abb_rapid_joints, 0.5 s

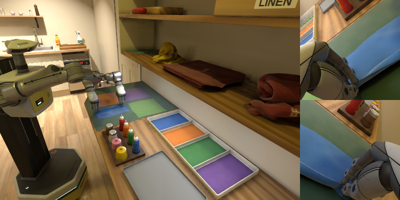R joints 111 9 -99 89 -85 96 -23, 464 89 28, 1 -1 -100, 50 -87 1, 0, tips 18 45 135, 25 59 135, 6 55 136, -11 47 60. L joints 45 56 -35 113 79 -71 -6, 628 208 31, 0 -1 -100, -49 87 0, 0, tips 18 -45 133, 25 -61 135, 7 -60 135, -11 -46 60. Torso joints 579. Base. Camera 896 -1007 699, -1 89 -46, 100 3 2
T_ROB_R: MoveAbsJ [111.1,8.9,-99.1,88.7,-85.4,96.3,-22.9], vmax, fine, tool0;
T_ROB_R: g_MoveTo 0.0;
T_ROB_R: Set_thumb [17.6,45.3,134.7];
T_ROB_R: Set_index [25.4,59.2,135.4];
T_ROB_R: Set_middle [5.9,54.7,136.3];
T_ROB_R: Set_ring [-10.8,46.7,60.3];
T_ROB_L: MoveAbsJ [45.0,56.0,-34.6,113.0,79.1,-70.6,-6.0], vmax, fine, tool0;
T_ROB_L: g_MoveTo 0.0;
T_ROB_L: Set_thumb [17.8,-45.3,133.0];
T_ROB_L: Set_index [25.2,-60.5,135.0];
T_ROB_L: Set_middle [6.7,-59.5,134.9];
T_ROB_L: Set_ring [-10.9,-46.2,60.4];
Set_torso [579.3];
Set_base [0.0,0.0,0.0];

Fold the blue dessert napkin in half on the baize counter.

T_ROB_R: MoveAbsJ [111.1,8.0,-99.9,88.0,-85.0,95.2,-22.3], vmax, fine, tool0;
T_ROB_R: Set_thumb [19.1,63.6,127.0];
T_ROB_R: Set_index [23.8,51.8,132.6];
T_ROB_R: Set_middle [5.7,43.7,131.3];
T_ROB_L: MoveAbsJ [44.0,56.0,-34.9,112.8,78.2,-69.8,-6.8], vmax, fine, tool0;
T_ROB_L: Set_thumb [18.7,-57.9,128.7];
T_ROB_L: Set_index [24.2,-52.8,132.1];
T_ROB_L: Set_middle [6.5,-52.4,131.3];
T_ROB_L: Set_ring [-10.9,-45.9,60.5];
Set_torso [578.1];
Set_base [0.0,0.2,0.0];
